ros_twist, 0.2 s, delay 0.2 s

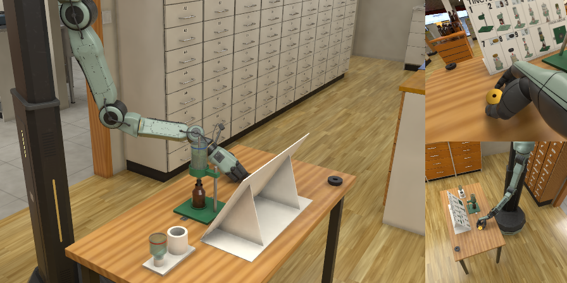R 573 -416 17, 69 -19 -70, -26 -96 0, 31, tips 21 21 149, 20 90 150, 8 52 89, -13 48 79. Base. Camera -514 -1782 884, 52 77 -38, 83 -55 2

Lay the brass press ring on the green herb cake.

twist: {linear: {x: 0.000, y: 0.000, z: 0.000}, angular: {x: 0.00, y: 0.00, z: 0.00}}
gripper: {position: 0.012}
thumb: {thumb_x: 0.006, thumb_y: 0.053, thumb_z: -0.009}
index: {index_x: 0.008, index_y: -0.051, index_z: -0.009}
middle: {middle_x: 0.000, middle_y: 0.001, middle_z: -0.017}
ring: {ring_x: 0.000, ring_y: 0.000, ring_z: -0.020}
cmd_vel: {linear: {x: 0.000, y: 0.000}, angular: {z: 0.00}}
